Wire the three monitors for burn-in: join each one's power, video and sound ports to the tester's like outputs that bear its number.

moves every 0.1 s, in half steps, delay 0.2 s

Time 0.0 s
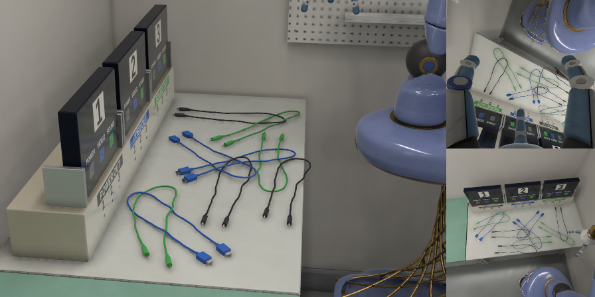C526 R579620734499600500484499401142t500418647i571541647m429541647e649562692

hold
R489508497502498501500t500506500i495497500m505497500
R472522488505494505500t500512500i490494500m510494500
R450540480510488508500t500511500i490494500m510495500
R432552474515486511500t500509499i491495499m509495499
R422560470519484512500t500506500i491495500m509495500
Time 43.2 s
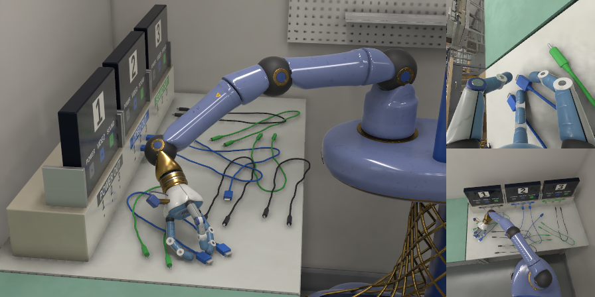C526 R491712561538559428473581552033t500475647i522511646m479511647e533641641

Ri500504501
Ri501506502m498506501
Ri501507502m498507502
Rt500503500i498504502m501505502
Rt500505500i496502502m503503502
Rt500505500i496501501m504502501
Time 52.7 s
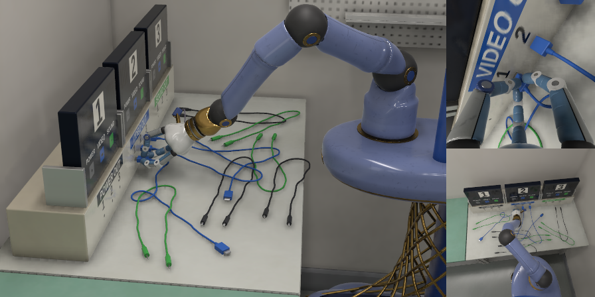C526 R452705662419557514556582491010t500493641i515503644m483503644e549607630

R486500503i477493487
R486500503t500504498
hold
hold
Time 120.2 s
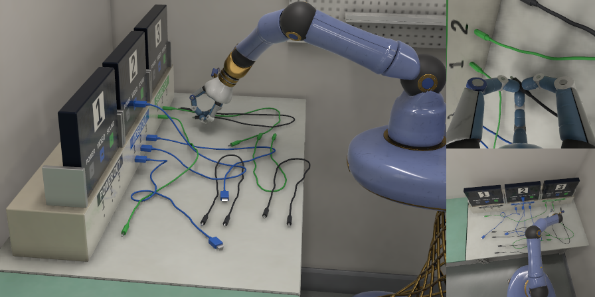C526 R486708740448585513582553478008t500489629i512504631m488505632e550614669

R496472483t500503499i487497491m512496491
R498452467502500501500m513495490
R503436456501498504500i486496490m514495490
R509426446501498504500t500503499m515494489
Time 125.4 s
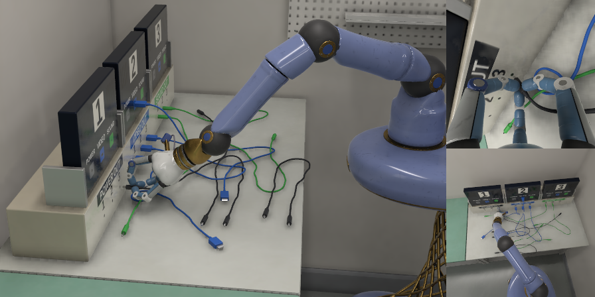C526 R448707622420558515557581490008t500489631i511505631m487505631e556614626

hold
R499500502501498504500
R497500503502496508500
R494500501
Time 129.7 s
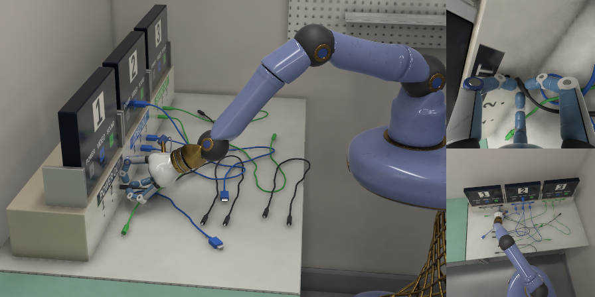C526 R444706623415551514551586492020t500483631i516509632m483509632e554618628

Rt500498501
hold
Rt500497501
hold
Rt500500502i498499500m501499500
R506492500t500502500i497498498m503498498
R516482500t500506497i491495495m509495495
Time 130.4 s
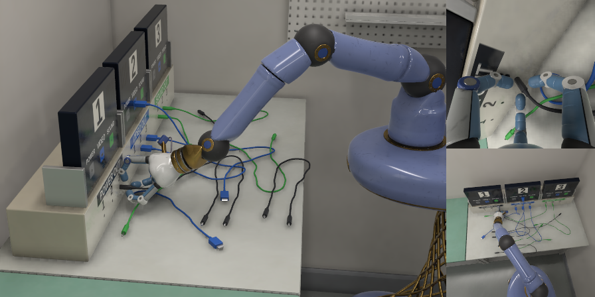C526 R444706623415551514551586492029t500478632i520511633m480511633e554617628

R534470498t500511494i486492491m514492491
R549458496
R560452493t500496503i506503504m495503504
R568450491t500492505m491506507
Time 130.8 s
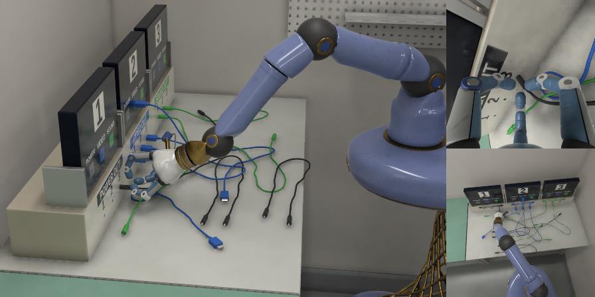C526 R448703623415551513551586492012t500484629i512507628m488507628e556612628

R573450488500502498500i509506506
R574452490
R564458492e548448494
R549468492
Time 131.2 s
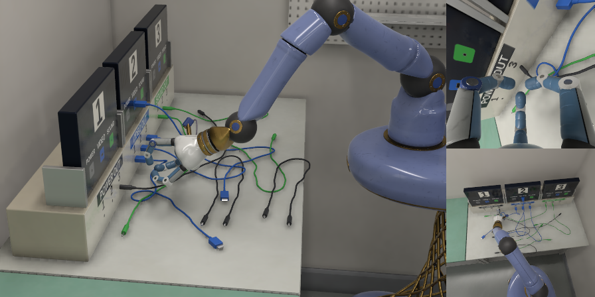C526 R462693621415551513551586491021t500481632i516509632m484509632e564598629

R528482495
R510492500
hold
hold
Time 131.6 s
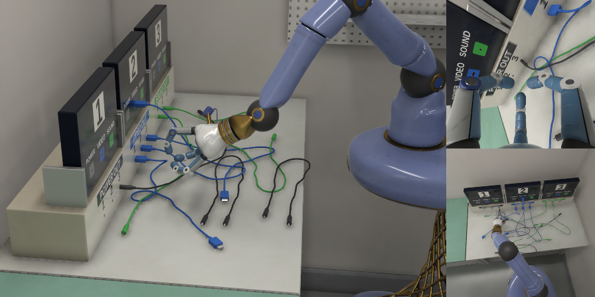C526 R472686619415552514551586491024t500480633i517510632m483510632e572589628

hold
Rt500504503i499500504m501499503
Rt500521507i499501513m502498513
Rt500538505i495501519m500499520
Rt500546494i497502517m498500518
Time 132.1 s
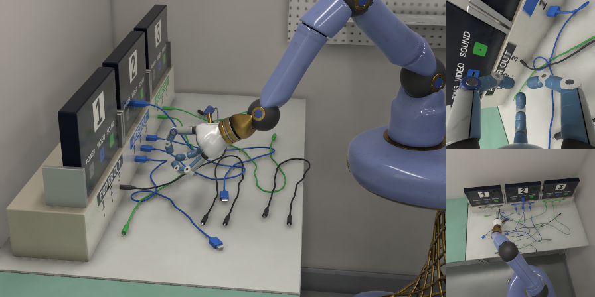C526 R472686619416552514551585491023t500481633i517510633m483510633e573589628

Rt500531491i495500509m503498509
hold
Rt500504498i495498500m504497500
Ri497498498m503498497
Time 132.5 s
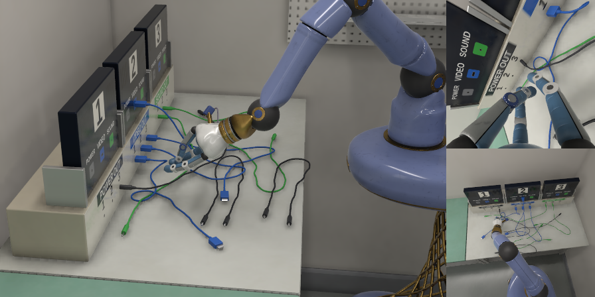C526 R472686619416552514551585491031t500527635i516513655m480511655e573589628

Rt500495503i496496489m505498488
Rt500477513i498495471m502499470
Rt500474513i505499462m496503461
Rt500478509i509503469m492505468
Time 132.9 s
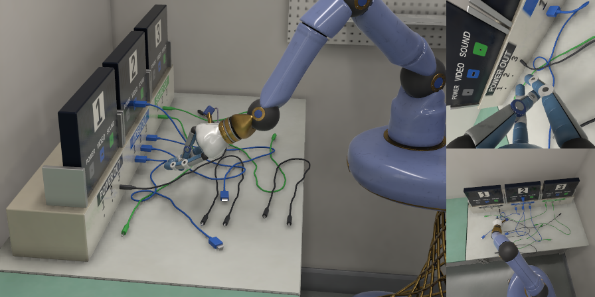C526 R472686619416552514551585491017t500528635i508508648m490505647e573589628

Rt500482508
Rt500490504i502503490
Rt500496501i502501495m499501497
R500500498
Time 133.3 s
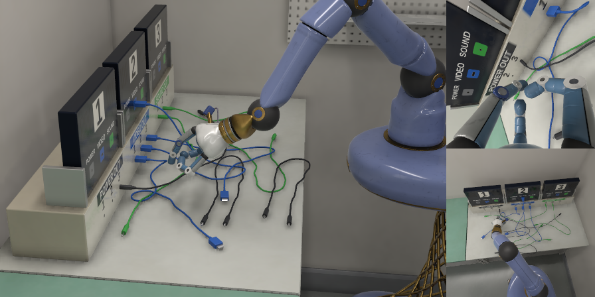C526 R472686619416552514551585491009t500503646i515509612m484509610e573589628

R489506488499500496500
R473514476500498490500
R457522459500498482500
R443526446498498476500
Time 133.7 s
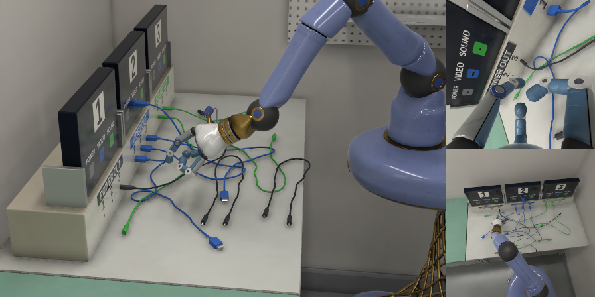C526 R472686618416553514552585491009t500500647i516509608m484509608e572590628

R436528432496496474500
R432532426496496474500
R433538438496496474500
R436544450494496475500
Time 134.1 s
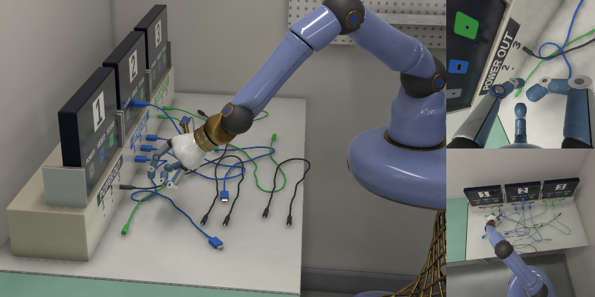C526 R460692607425565512565576491009t500500647i516509608m484509608e566600623

R451542469495496481500
R468538487498498490500
R483524498497498497500
hold
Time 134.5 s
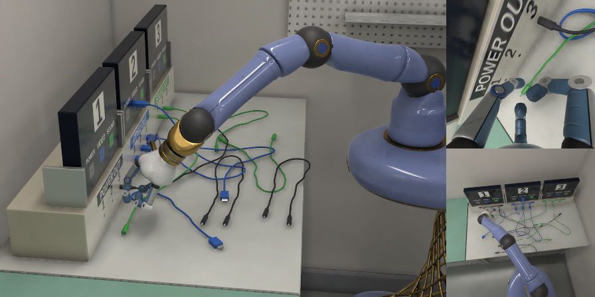C526 R448701596438578509578562490009t500500647i516509608m484509608e552621629

hold
hold
R494514501
R490526502
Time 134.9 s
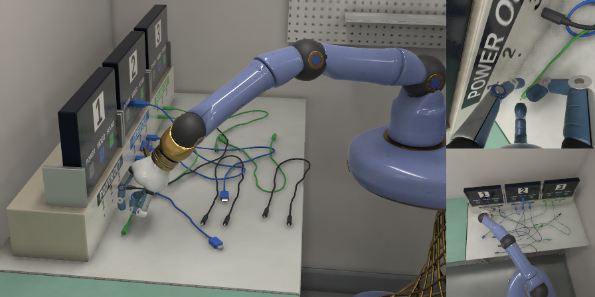C526 R446704595439579507579561490009t500500647i516509608m484509608e550627629

R490538502
R492542502
R494534501
R498520500
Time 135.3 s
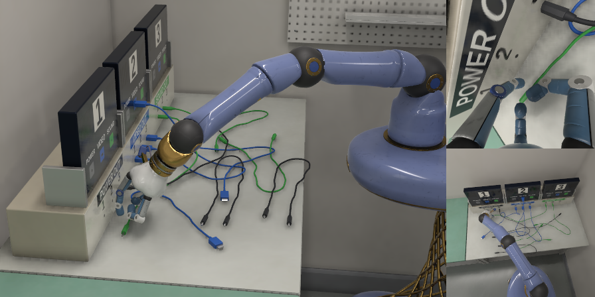C526 R444709596439579507579561490009t500500647i516509608m484509608e549632629

R500506500
R500502500
hold
hold
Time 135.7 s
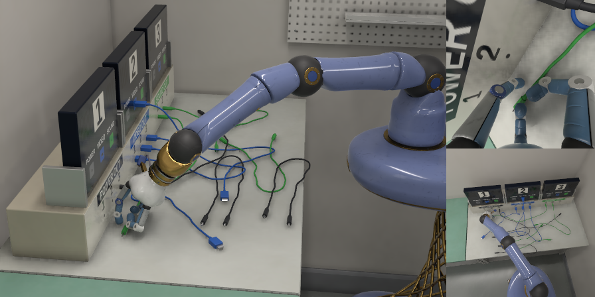C526 R444714596439579507578561490009t500500647i516509608m484509608e549636628

R505502497
R515502494
R526502489
R536502489t500502499
R540500486t500503499
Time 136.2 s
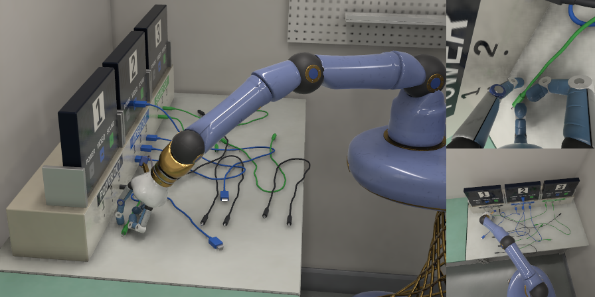C526 R447714595439579507578561490010t500498647i516509608m484509608e550632628

R540500486t500504499
R537500483
R536502479t500504498
R535502475
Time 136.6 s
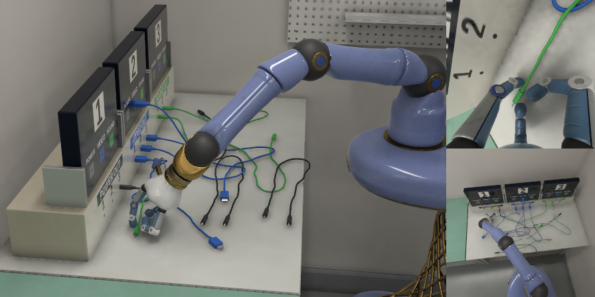C526 R455714592439579507578562490010t500499648i516509608m484509608e553624625

R535502475
R535502475t500504498
R533504475
R533504473
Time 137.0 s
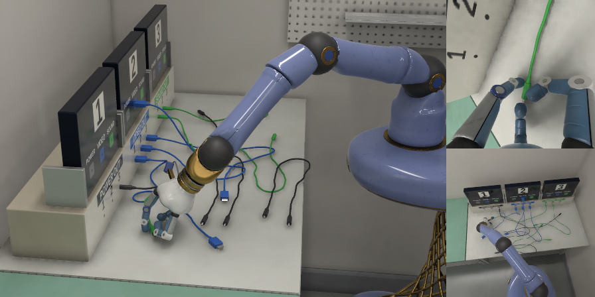C526 R461714587439579507578562490009t500499647i516509608m484509608e555621622

R533504473t500504497
R531504476
R524504482
R516504490
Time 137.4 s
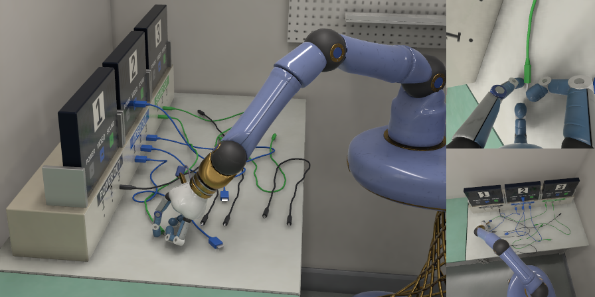C526 R468714582439579507578562490009t500500647i516509608m484509608e558618618

hold
hold
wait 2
R500502500
R500496500
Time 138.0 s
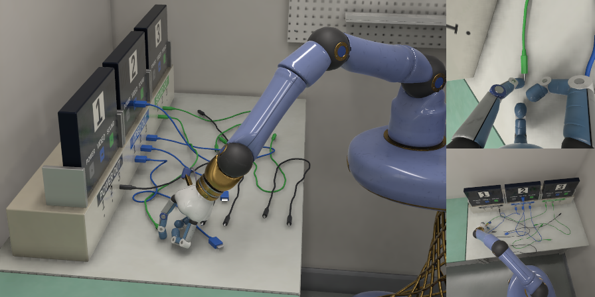C526 R471714580439579507578562490009t500500647i516509608m484509608e560616617

R500484500
R500468500t500502499
R498452500t500498501
R498444500t500497502
R500448500
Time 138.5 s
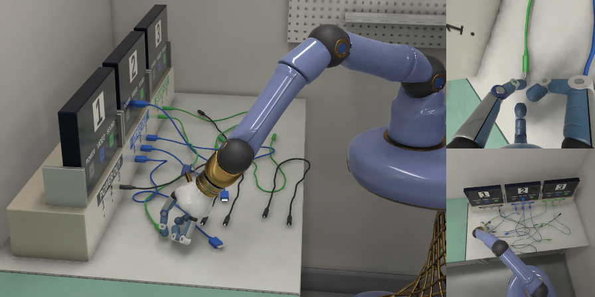C526 R471711580439579507578561490011t500503645i516509608m484509608e561614618

R500460500
R500478500
hold
hold
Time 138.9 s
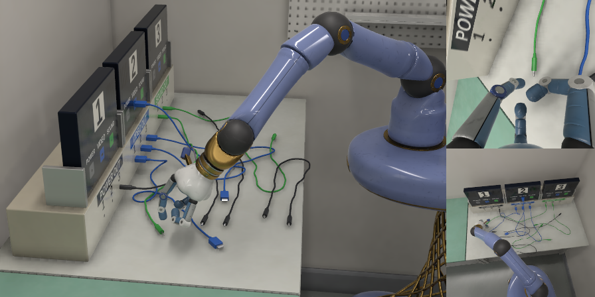C526 R471700580439579507578561490009t500500646i516509608m484509608e562608620

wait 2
R500490500
R500482500
R500474502
R500470500
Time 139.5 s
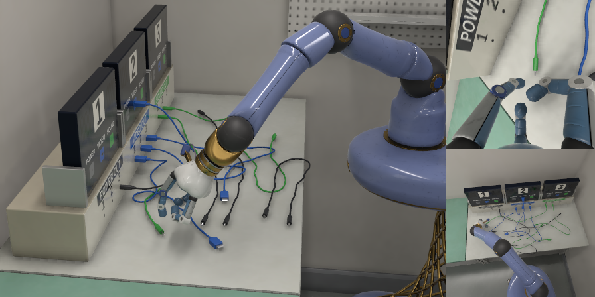C526 R471699580439579507579561490009t500500646i516509608m484509608e562607621

R500478500
hold
R500500500
hold
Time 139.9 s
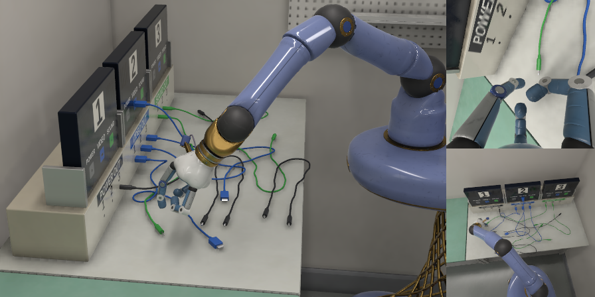C526 R471693580439579507578561490009t500500646i516509608m484509608e563605622

B501500500
B506504500
B516509500
B525514500
B530517500
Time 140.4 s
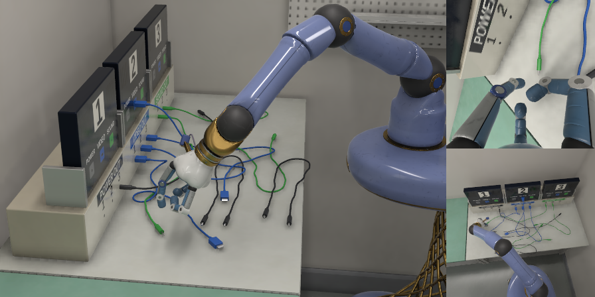C526 R469693579439579507578561490009t500500646i516509608m484509608e560605621

B531518499
B527516500
B519512500
B509505500
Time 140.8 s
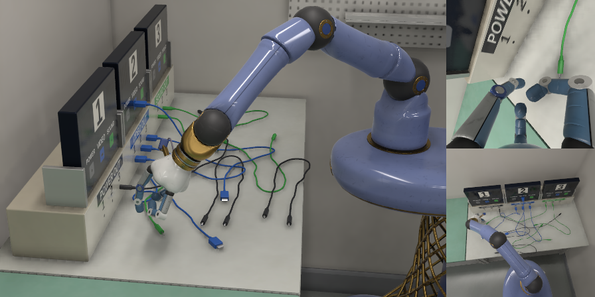C526 R455694574439579507578561490009t500500646i516509608m484509608e546605615

hold
hold
hold
hold
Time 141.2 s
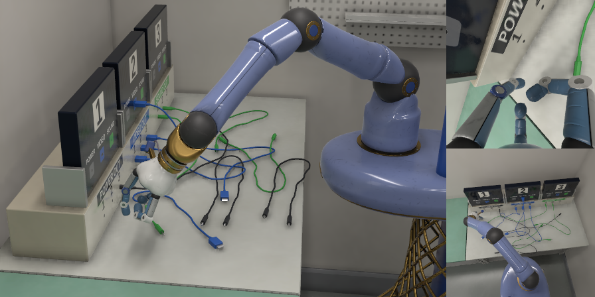C526 R452693572439579507579561490009t500500646i516509608m484509608e544605614

hold
R510500522
R520500549500500502500
R529498575
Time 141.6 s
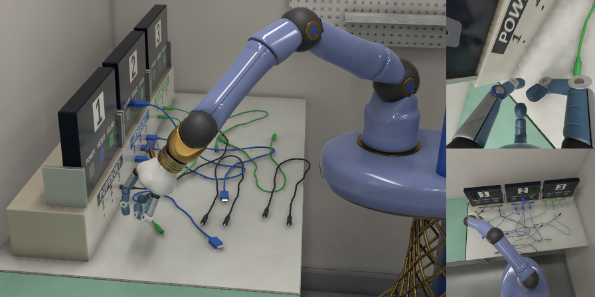C526 R452693572439579507579561490009t500500646i516509608m484509608e544605614

R534500595500500502500
R538502604500500502500
R543504607500500502500
R543506607500502502500
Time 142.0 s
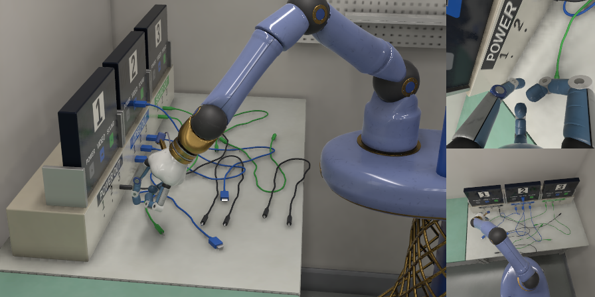C526 R458694589437578507577563491009t500500646i516509608m484509608e551592621

R541506607502502501500
R541504605
R541504607500500502500
R539504608500500502500
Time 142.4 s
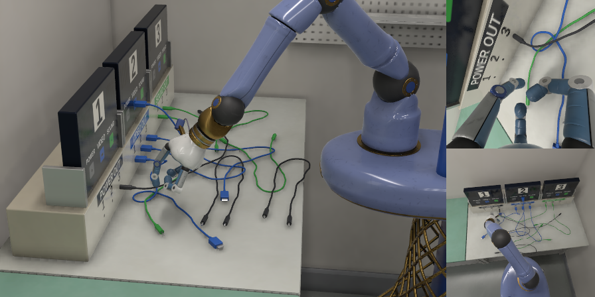C526 R466694609436577507576564491009t500500646i516509608m484509608e556585623

R538506604500500502500
R539506599500500502500
R539504599501500504500
R542506603e512492600
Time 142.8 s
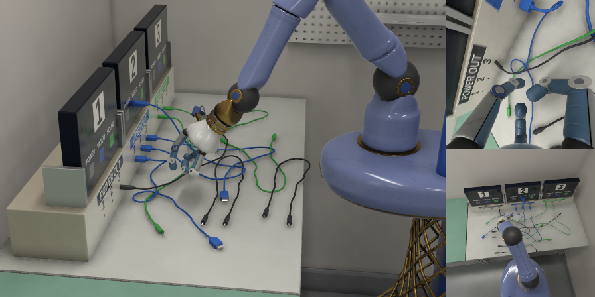C526 R476696634435575508575566491009t500500646i516509608m484509608e558579644

R545506604500500502500e518496615
R544504611500500502500e527500615
R544504609501500504500e536504611
R541504605e544508609
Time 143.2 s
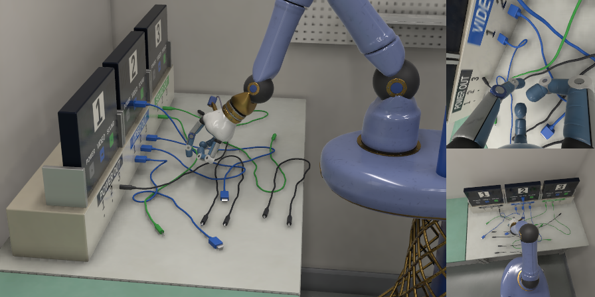C526 R485697656433574508573567491009t500500646i516509608m484509608e562577666

R539502606499500502500e552510600
R538500604499500504500e561512594
R540502603e567514586
R543500607e577518584
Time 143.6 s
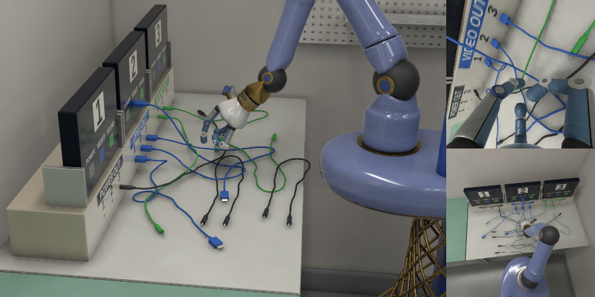C526 R492697676432573508572569491009t500500646i516509608m484509608e570579682

R543500607501500504500e584522580
R541500605
R540502603499500504500
R541504605499500504500
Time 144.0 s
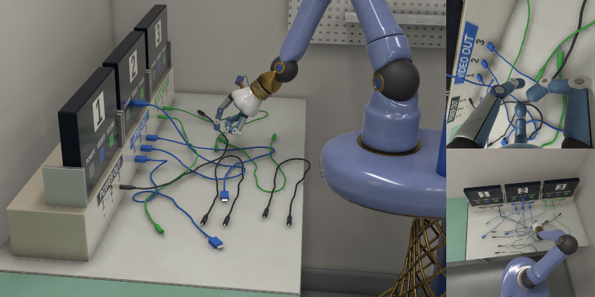C526 R501697698430571509571570492009t500500646i516509608m484509608e585582700

R541504605
R543504605501500504500
R540502603
R533508601501500504500
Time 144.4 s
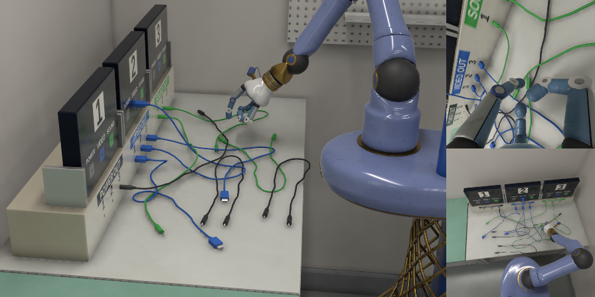C526 R511698723428569508569572492009t500500646i516509608m484509608e610593715

R525518591
R507530562
R494534532500502502500
R493522512
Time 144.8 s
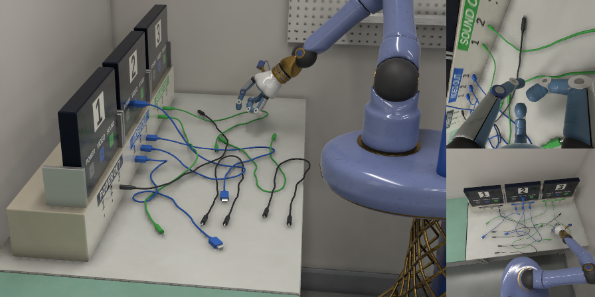C526 R517700743427568508567573492009t500500646i516509608m484509608e623607723

R497508503
R500500498500500500500
hold
hold
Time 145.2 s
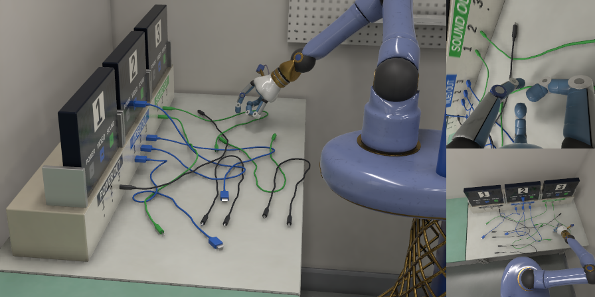C526 R516704746427567509567574492009t500500646i516509608m484509608e622609725

R500500500
hold
R500506500
R500518500
R499532502
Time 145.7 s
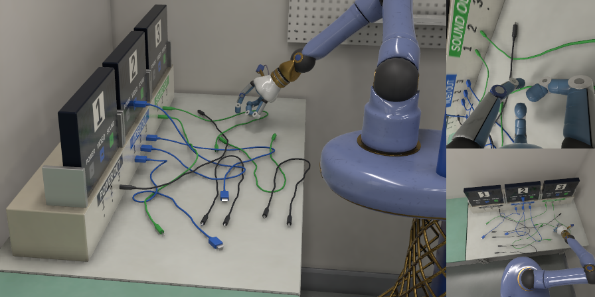C526 R516705746427567509567574492009t500500646i516509608m484509608e622610725

R500542502
R500540500
R500526500
R500512500
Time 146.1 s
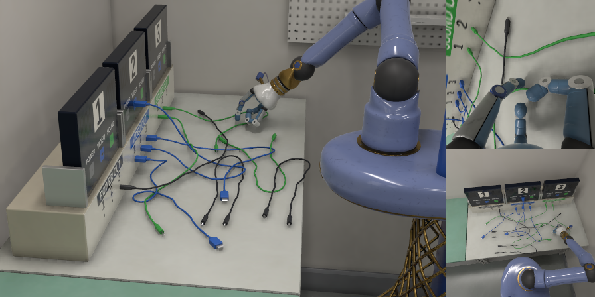C526 R516712746427567509567574492009t500500646i516509608m484509608e621614727

hold
R500502500
hold
hold
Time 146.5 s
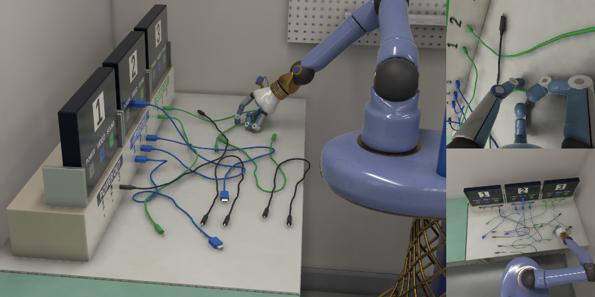C526 R516714746427567509567574492009t500500647i516509608m484509608e620616728

R507500504
R515500509
R524500515
R532500519
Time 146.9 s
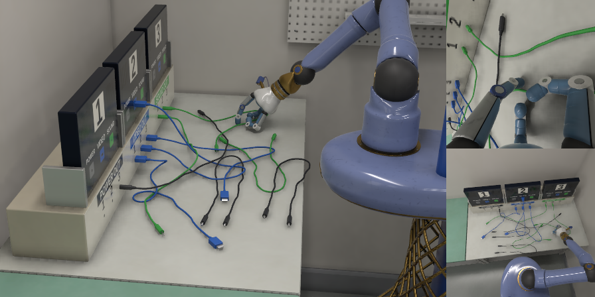C526 R518714747427567509567574492009t500499647i516509608m484509608e622617728

R536500522
R536500522
R536500520
R536500520
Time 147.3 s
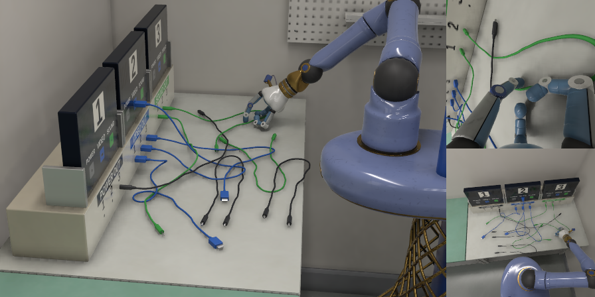C526 R524714751427567509567574492009t500499647i516509608m484509608e629619727

R536500520t500502499e546528493
R534500520e545528491
R536500520
R536500520
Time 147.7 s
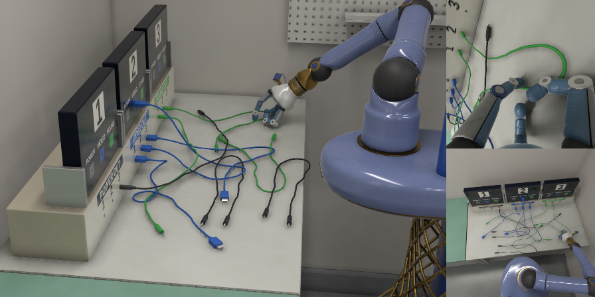C526 R531714755427567509567574492009t500500647i516509608m484509608e638624726

R535500518
R535502518
R535500518
R536500520
